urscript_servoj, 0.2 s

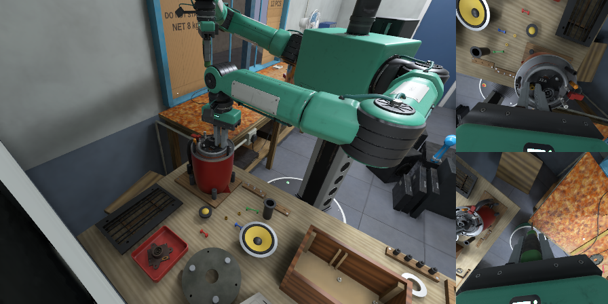R joints 115 58 -88 110 111 -106 -109, 498 -296 402, 0 0 -100, -26 -97 0, 29. L joints 92 20 -90 92 -88 91 -76, 590 24 217, 0 0 -100, 54 -84 0, 12. Torso joints 606. Base. Camera 837 516 602, -39 -69 -61, -88 46 4
servoj([2.0024, 1.0038, -1.5432, 1.9256, 1.9305, -1.8536, -1.9071]) # right
rq_move(188) # right
servoj([1.6076, 0.3545, -1.5622, 1.6072, -1.5371, 1.5890, -1.3192]) # left
rq_move(227) # left
set_torso([0.606])
set_base([0.000, 0.000, 0.0000])

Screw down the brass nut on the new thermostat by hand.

servoj([2.0066, 1.0010, -1.5400, 1.9205, 1.9349, -1.8598, -1.9073]) # right
rq_move(255) # right
servoj([1.6437, 0.3523, -1.5800, 1.6015, -1.5023, 1.5828, -1.3037]) # left
rq_move(199) # left
set_torso([0.602])
set_base([0.000, 0.000, -0.0002])
